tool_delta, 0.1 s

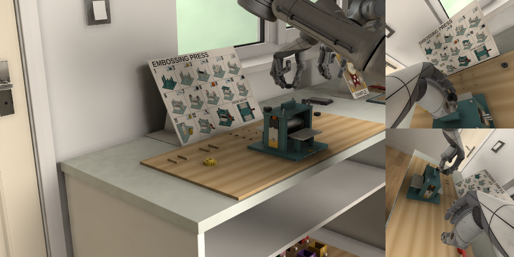R 459 324 1646, 0 100 -1, -97 0 -25, 28, tips 15 29 134, 26 73 135, 7 73 135, -11 43 71. L 280 318 1494, 0 100 -1, 89 0 -46, 16, tips 16 -34 134, 26 -66 135, 6 -66 135, -11 -46 61. Base. Camera 1281, -1 29 96, 100 3 0

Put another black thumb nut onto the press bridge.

R500500500500500500501t500500500i500500500m500500500r500500499 L524508517501500497485t498491497i499505498m500503499r500500500 B500500500
